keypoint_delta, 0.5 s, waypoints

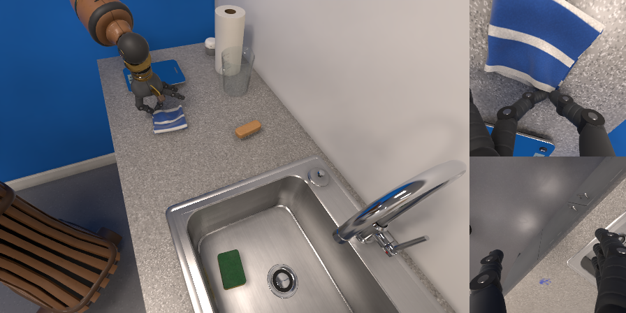R -149 371 -205, 0 100 0, 35 0 94, 126, tips 0 -75 145, 23 74 147, 0 74 147, -23 74 147. L -245 571 626, -1 99 13, -78 7 -62, 2, tips 0 11 145, 23 -103 129, 0 -9 147, -23 -102 129. Camera 1507, 5 80 60, 100 -6 0

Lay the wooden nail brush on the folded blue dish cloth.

R501501500 L505491506485499494492501500t500501500i500500500m500500500r500499499
